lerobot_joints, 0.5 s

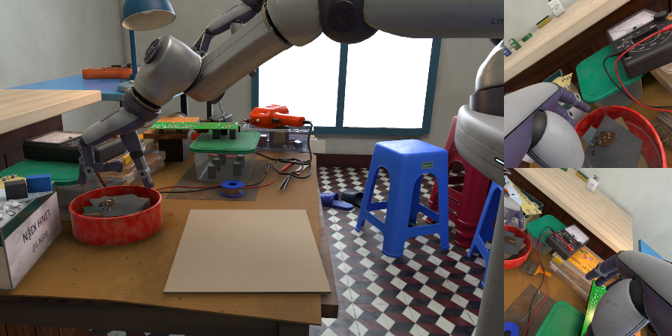R joints 9 30 113 -107 11 88, 600 -294 872, 0 0 -100, 100 0 0, 106, tips 16 -12 136, 28 115 137, 6 116 138, -18 116 134. L joints -18 89 40 -62 31 67, 770 -20 695, 3 -7 -100, -100 -9 -2, 71, tips 17 12 136, 28 -114 137, 5 -37 99, -11 -31 89. Camera 452 713 960, 8 -95 -30, -100 -8 0
{"right_j1.pos": 9.1, "right_j2.pos": 30.3, "right_j3.pos": 112.6, "right_j4.pos": -107.2, "right_j5.pos": 10.6, "right_j6.pos": 87.9, "right_grip.pos": 100, "right_thumb_x.pos": 16.4, "right_thumb_y.pos": -12.1, "right_thumb_z.pos": 135.7, "right_index_x.pos": 28.4, "right_index_y.pos": 114.7, "right_index_z.pos": 137.3, "right_middle_x.pos": 5.5, "right_middle_y.pos": 115.7, "right_middle_z.pos": 137.9, "right_ring_x.pos": -17.6, "right_ring_y.pos": 115.8, "right_ring_z.pos": 133.9, "left_j1.pos": -18.2, "left_j2.pos": 89.3, "left_j3.pos": 40.2, "left_j4.pos": -61.7, "left_j5.pos": 30.7, "left_j6.pos": 67.4, "left_grip.pos": 67, "left_thumb_x.pos": 16.5, "left_thumb_y.pos": 12.4, "left_thumb_z.pos": 135.6, "left_index_x.pos": 28.3, "left_index_y.pos": -113.9, "left_index_z.pos": 137.3, "left_middle_x.pos": 5.5, "left_middle_y.pos": -36.7, "left_middle_z.pos": 99.1, "left_ring_x.pos": -10.9, "left_ring_y.pos": -30.9, "left_ring_z.pos": 88.5}

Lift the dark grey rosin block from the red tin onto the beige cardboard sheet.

{"right_j1.pos": 9.1, "right_j2.pos": 30.3, "right_j3.pos": 112.5, "right_j4.pos": -107.2, "right_j5.pos": 10.6, "right_j6.pos": 87.9, "right_grip.pos": 100, "right_thumb_x.pos": 16.4, "right_thumb_y.pos": -12.1, "right_thumb_z.pos": 135.7, "right_index_x.pos": 28.4, "right_index_y.pos": 114.7, "right_index_z.pos": 137.3, "right_middle_x.pos": 5.5, "right_middle_y.pos": 115.7, "right_middle_z.pos": 137.9, "right_ring_x.pos": -17.6, "right_ring_y.pos": 115.8, "right_ring_z.pos": 133.9, "left_j1.pos": -16.2, "left_j2.pos": 95.3, "left_j3.pos": 35.3, "left_j4.pos": -64.9, "left_j5.pos": 28.3, "left_j6.pos": 69.4, "left_grip.pos": 68, "left_thumb_x.pos": 16.5, "left_thumb_y.pos": 12.1, "left_thumb_z.pos": 135.8, "left_index_x.pos": 28.4, "left_index_y.pos": -113.9, "left_index_z.pos": 137.3, "left_middle_x.pos": 5.5, "left_middle_y.pos": -37.2, "left_middle_z.pos": 99.0, "left_ring_x.pos": -11.0, "left_ring_y.pos": -30.9, "left_ring_z.pos": 88.3}
